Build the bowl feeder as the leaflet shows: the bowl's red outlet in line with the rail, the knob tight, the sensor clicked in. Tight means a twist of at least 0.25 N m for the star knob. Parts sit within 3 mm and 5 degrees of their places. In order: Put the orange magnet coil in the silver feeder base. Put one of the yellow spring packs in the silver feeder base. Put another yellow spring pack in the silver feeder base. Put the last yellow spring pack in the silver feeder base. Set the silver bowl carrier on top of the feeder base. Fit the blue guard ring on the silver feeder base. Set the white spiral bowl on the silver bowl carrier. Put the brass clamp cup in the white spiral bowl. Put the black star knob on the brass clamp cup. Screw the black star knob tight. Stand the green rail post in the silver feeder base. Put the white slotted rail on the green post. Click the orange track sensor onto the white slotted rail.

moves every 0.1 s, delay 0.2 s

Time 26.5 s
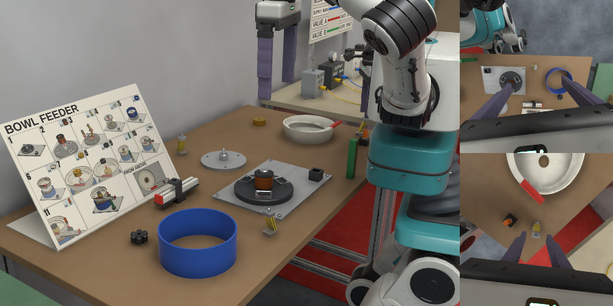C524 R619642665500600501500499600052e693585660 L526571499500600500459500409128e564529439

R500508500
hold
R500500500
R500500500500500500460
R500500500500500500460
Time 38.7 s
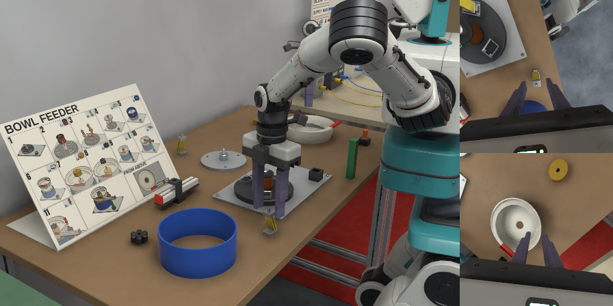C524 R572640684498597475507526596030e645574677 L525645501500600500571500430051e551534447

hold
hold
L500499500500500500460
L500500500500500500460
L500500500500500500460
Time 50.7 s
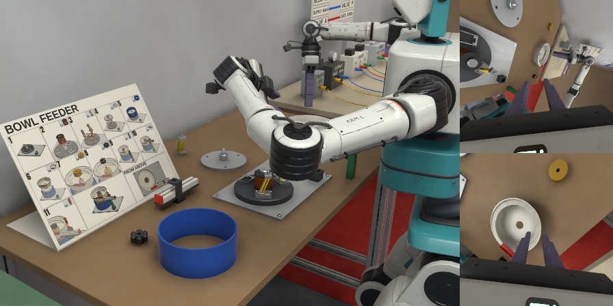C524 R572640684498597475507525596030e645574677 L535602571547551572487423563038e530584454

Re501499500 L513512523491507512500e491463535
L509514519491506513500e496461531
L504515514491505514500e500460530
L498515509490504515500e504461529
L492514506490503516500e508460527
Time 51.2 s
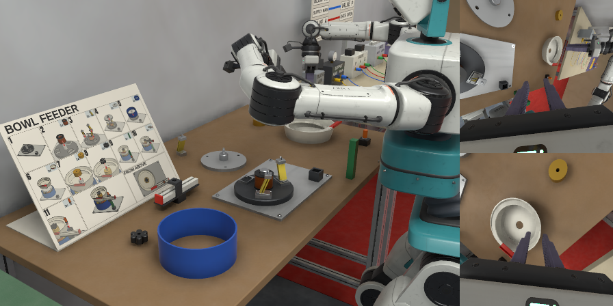C524 R572640684498597475507525596030e645573677 L543608585544571555514434574038e523566474

L487512503491502516500e511461525
L483510500491501516500e514462523
L479507498491500516500e517464521
L475504496492499516500e518467519
L473501494492499516500e519469517
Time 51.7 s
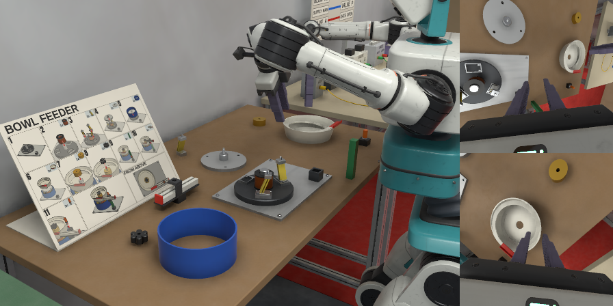C524 R572640684498597475507525596030e645573677 L538615588524590538534456583038e527545488

L472498493493498515500e520472516
L472495493493498515500e521475514
L473493492494498514500e520477512
L475491491495497512500e519480510
L476490491496497511500e518483508
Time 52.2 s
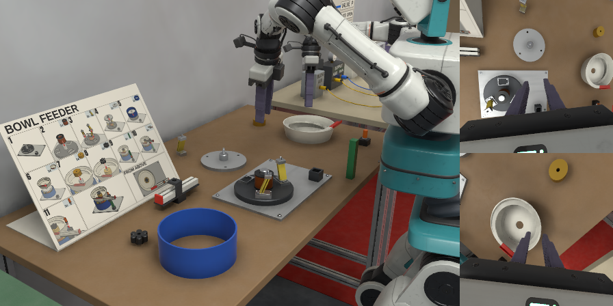C524 R572640684498597475507526596030e645573677 L524615585495597524542480589038e538529497

L479490492496498510500e517486508
L482490493497498509500e515488507
L484491494497498507500e512490505
L488492495498499506500e509493505
L491494497499499504500e507495503
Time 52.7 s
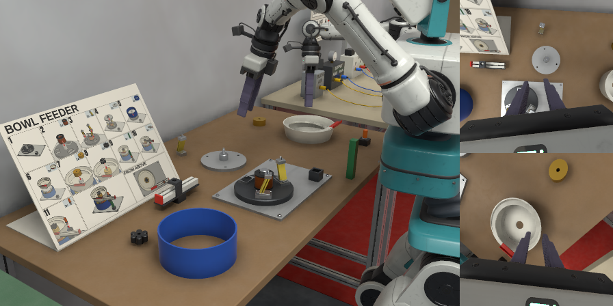C524 R572640684498597474507526596030e645573677 L511610581475596516540495591038e547520502

L495497498499499502500
hold
L500500500500500501500
L500500500
hold
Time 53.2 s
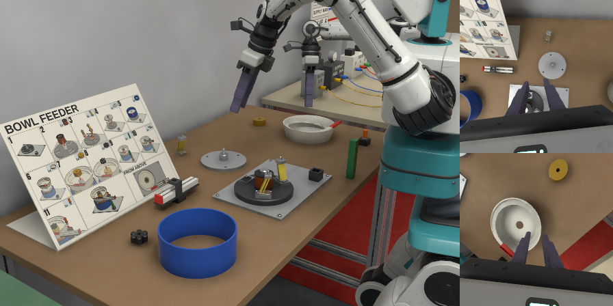C524 R572640684498597474507526596030e645573677 L507608579469594513539500592038e550518503

L500500500500500500514
L496502504500502500500e494505501
L490506510501503501500e486512502
L481513518501506503500e476522505
L472518525502509505500e469533507
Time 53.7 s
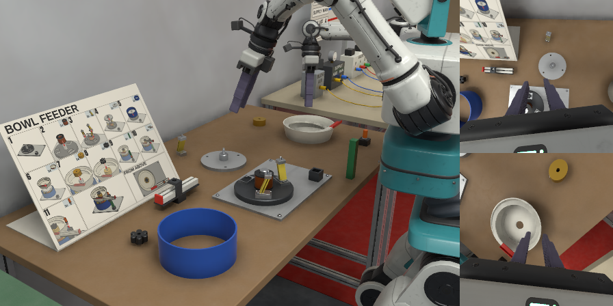C524 R572640684498597475507526596030e645573677 L507608580468594514540500592038e549518503

L467521530503510505500e472535511
L465522533504511505500
L464522535504512506500
L464522535504512506500
L463522535505512506500
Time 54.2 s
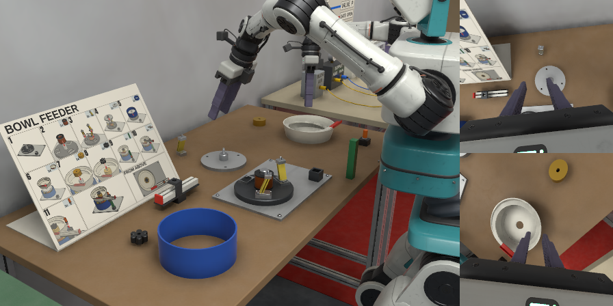C524 R572640684498597475507525596030e645573677 L492617593465591523554500584052e536534509

L464522535505512506500
L466521534505511505500
L468519533505511505500
L474515526504509504500
L483511517503506503500
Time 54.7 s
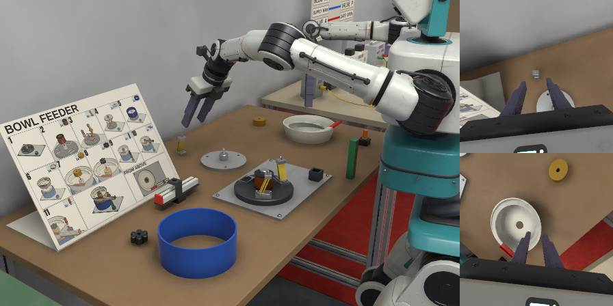C524 R572640684498597475507525596030e645573677 L472630612464586537571500571052e530556521

L491505510
L496501505502501502500
hold
hold
L500499500500500500500
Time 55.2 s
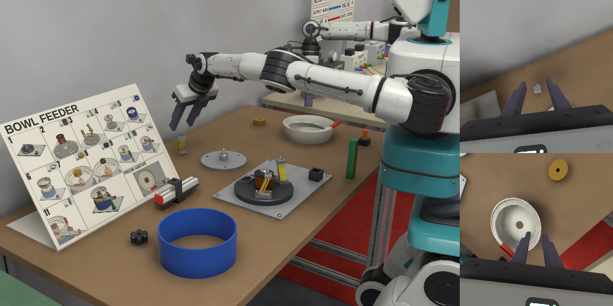C524 R572640684498597475507526596030e645573677 L464635620464582544577500563052e531569529

hold
L500502500
L500509500
L499516500
L499520500
L500522500
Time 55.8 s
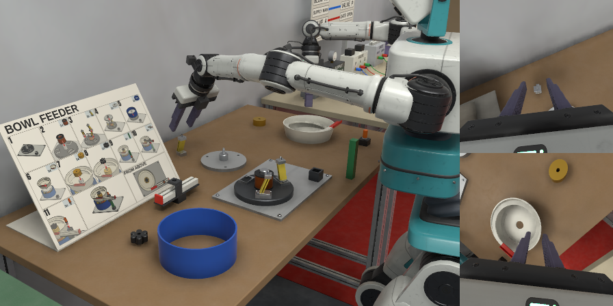C524 R572640684498597475507526596030e645573677 L464636620464582544577500563052e531570529

L500520500
L500514500
L500507500
hold
L500500500
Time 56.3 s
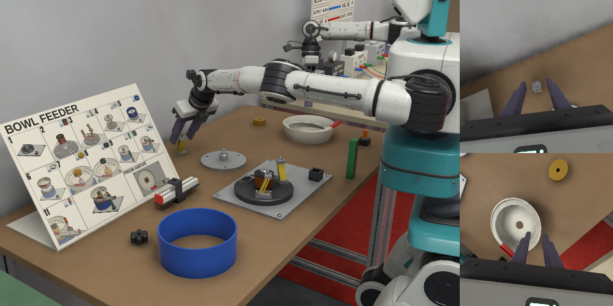C524 R572640684498597475507526596030e645573677 L464647620464582544577500563052e531576530

L500500500500500500460
L500500500500500500460
L500500500500500500460
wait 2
L500500500500500500465
hold
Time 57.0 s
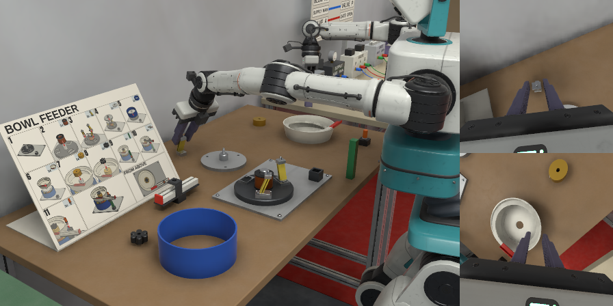C524 R572640684498597474507526596030e645573677 L464647620464582544577500563024e531577530

hold
L500497500
L500488500
L500479500
L500475500
L500480500
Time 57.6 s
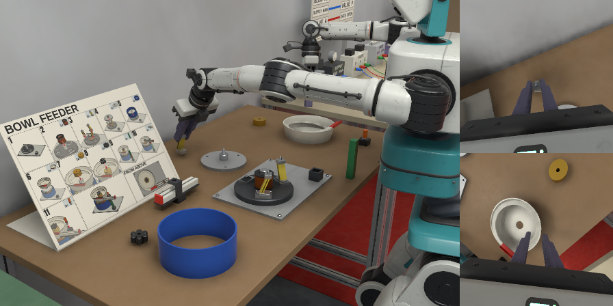C524 R572640684498597474507526596030e645573677 L464644620464582544577500563021e531575530

L500489500
L500497500
hold
hold
L506499493500505500500
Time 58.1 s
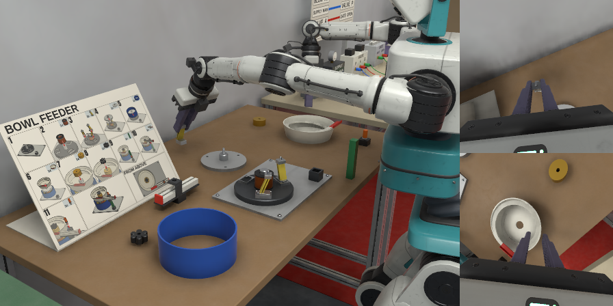C524 R572640684498597474507526596030e645573677 L464637620464582544577500563021e531571529

L513499484501511500500
L522498471502519499500
L531498462502525498500
L536497457503529498500e485499431
L538497456503531498500
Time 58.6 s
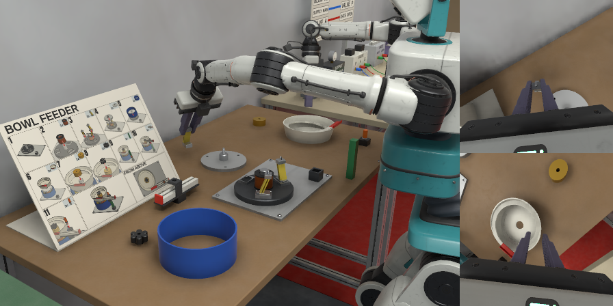C524 R572640684498597474507526596030e645573677 L471637611474581552589499546021e525566515

L539496454502532498500
L539497453502532498500
L539498452502531497500
L539498452502531497500
L537497453501530497500
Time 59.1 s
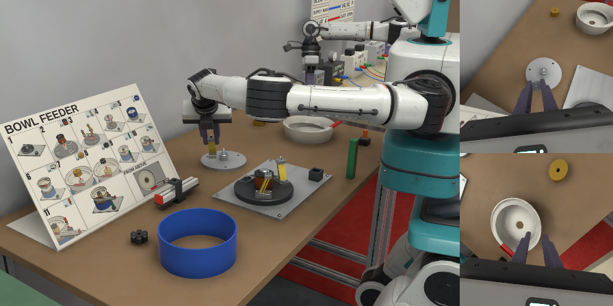C524 R572640684498597474507526596030e645573677 L491635586509579561600496491021e521570482

L534498456501528497500
L526499466501522497500
L517499477500515498500
L509499489e500498499
Le500497500
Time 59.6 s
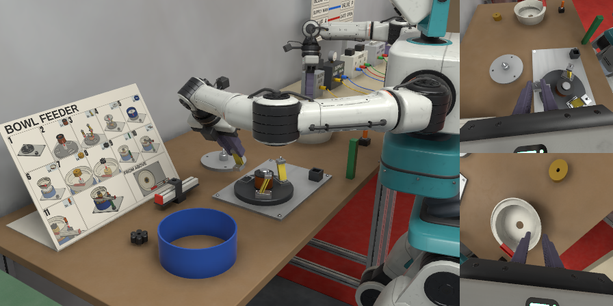C524 R572640684498597474507526596030e645573677 L508634564539576551584493446021e523576468

L501500500500501500500
L500500500
hold
L501500499
L503502497
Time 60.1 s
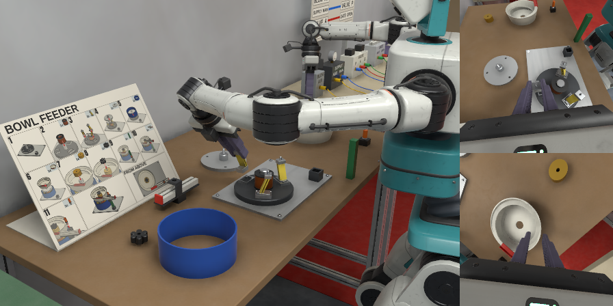C524 R572640684498597474507526596030e645573677 L510634563542576549582492443021e524576467

L505504495
L506505494
L505505494
L503506497
L501507499
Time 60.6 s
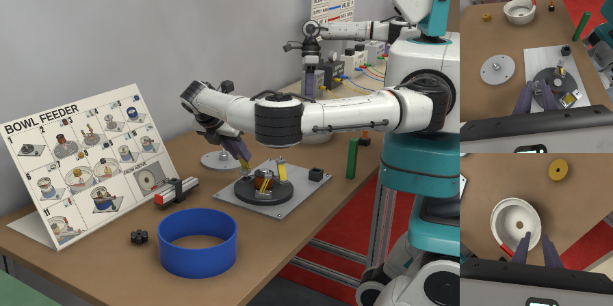C524 R572640684498597474507526596030e645573677 L512636561541576549582493443021e524576465

L500506500
L499505500501499500500
L498503499
L498501499500500500500
L500502500499500502500
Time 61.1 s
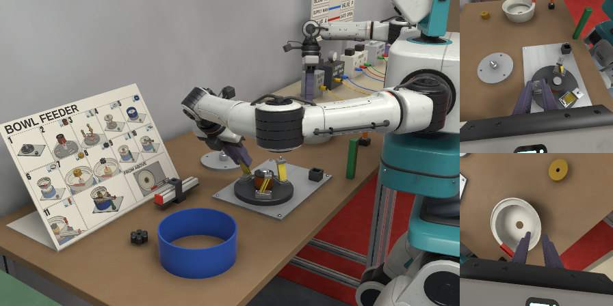C524 R572640684498597474507526596030e645573677 L512639560541576550582493443021e525578464

L501504500498500506500
L503504500498500508500
L503505500498500508500
L502504500
L501502500
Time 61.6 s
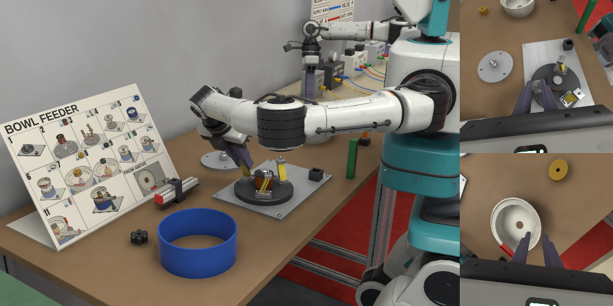C524 R572640684498597474507526596030e645573677 L513641560534580548583499444021e525577463

hold
hold
L500502500500500500517
hold
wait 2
L501500500
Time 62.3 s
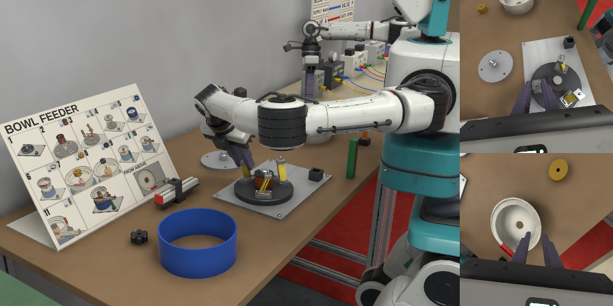C524 R572640684498597475507526596030e645573677 L513641560532582548583501444036e526576462

hold
L500495500
L500487500
L499478503499499500522
L497471508498499501500e498483508
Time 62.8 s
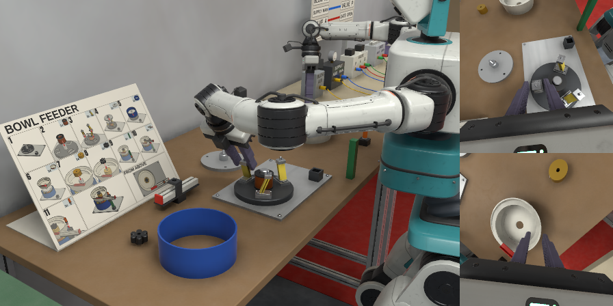C524 R572640684498597475507526596030e645573677 L513640560533582548582500443038e526576462

L493474520496497503500e495480519
L489488535494494504500e490484538
L486503545492493504500e489487553
L484511548491492505500e492490559
L484513548491492506500
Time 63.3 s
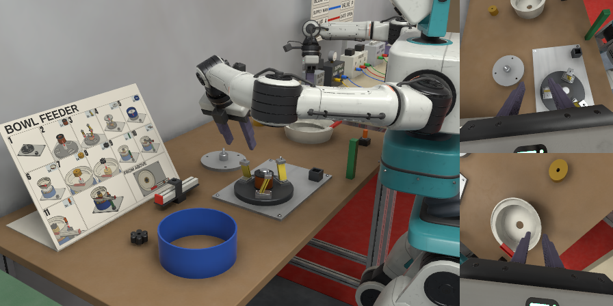C524 R572640684498597475507525596030e645573677 L510630572526586544586500449060e523568471

L484515547491492506500
L484516545491492505500
L485515542492493504500
L488513534493494504500
L492510524495495503500
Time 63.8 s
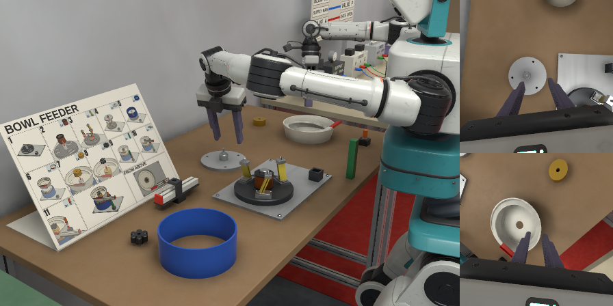C524 R572640684498597475507525596030e645573677 L501637597513594530592499462060e523566505

L495505514498497502500
L497503505
hold
hold
hold
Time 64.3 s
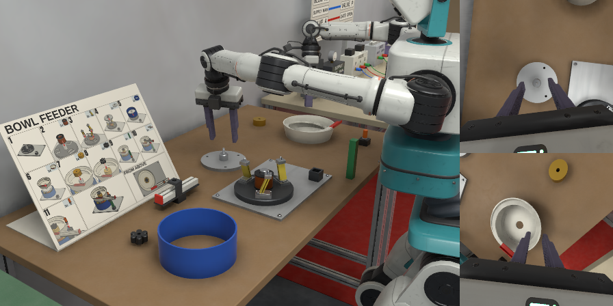C524 R572640684498597475507526596030e645573677 L498641606509597524594499467060e529569524

L500509500
L500518500500499501500
L500525500
L500526500
L500523501
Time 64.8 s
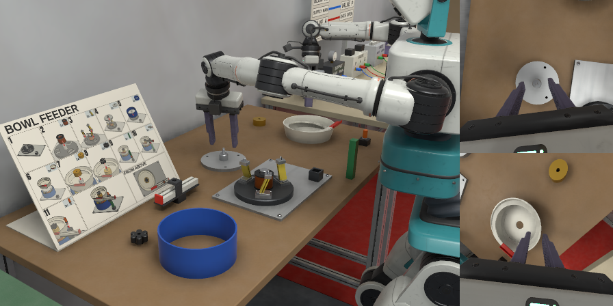C524 R572640684498597474507526596030e645573677 L498646606508597525595500468060e528571524

L500519500
L500511500
hold
hold
L500500500500500500460
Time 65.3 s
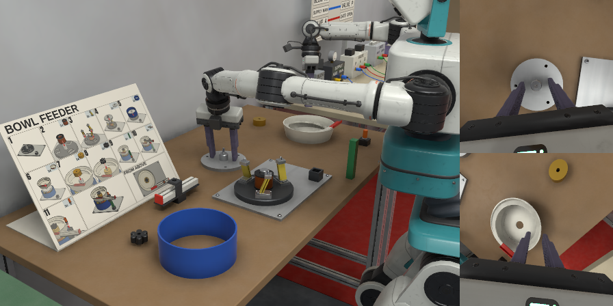C524 R572640684498597475507526596030e645573677 L498656606508597525595500468060e528577525

L499500500500500500460
L500500500500500500460
hold
hold
L499500500500500500460
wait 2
L500498500
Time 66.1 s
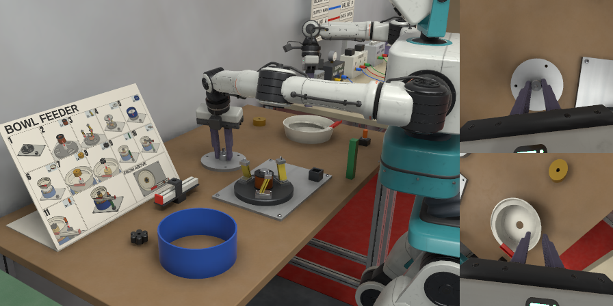C524 R572640684498597475507526596030e645573677 L498656606508597525595501468027e528577525

L500489500
L500479500
L500474501
L500476500
L500484500
hold
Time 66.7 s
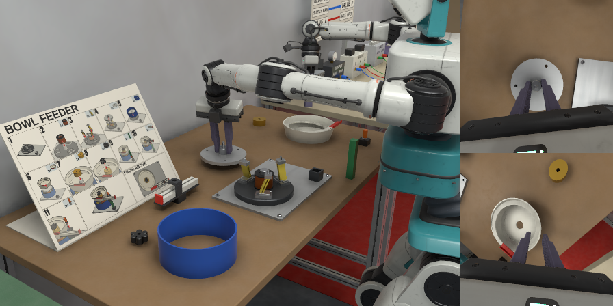C524 R572640684498597474507526596030e645573677 L498649606508597524595501468027e528574524

hold
hold
L503492493
L507485485
L510476475
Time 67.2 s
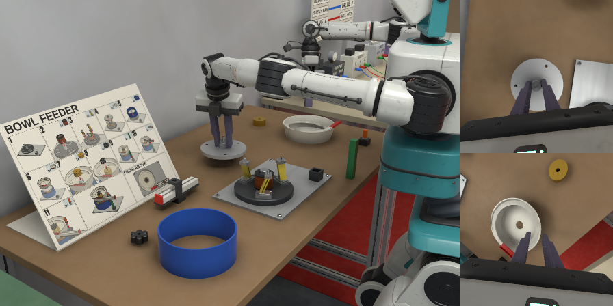C524 R572640684498597474507526596030e645573677 L498646606508597525595500468027e528572524

L514470467e490474459
L516467461e493472454
L518468458e497474453
L520472455e500479451
L521479453e503484449
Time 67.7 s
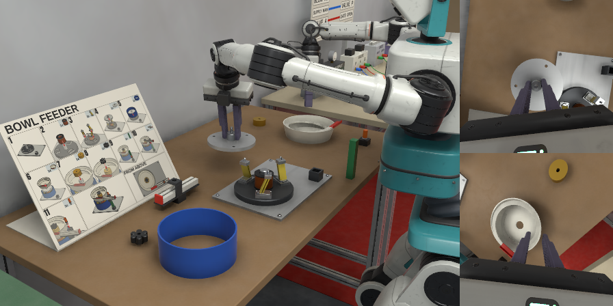C524 R572640684498597474507526596030e645573677 L505632590507597525595501468027e523560504

L521489453e504492452
L519496456500501498500e506497455
L514500466
L509501478
L505501489
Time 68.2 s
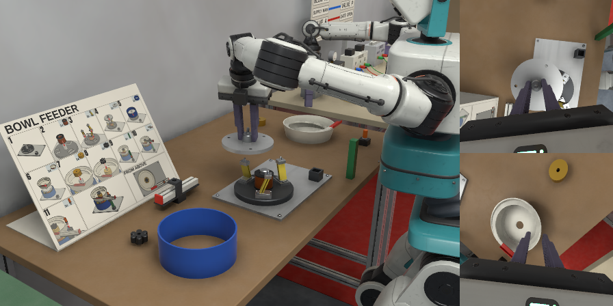C524 R572640684498597474507526596030e645573677 L515625565508596526595501467027e525553477

hold
hold
hold
L506501495
L512503489
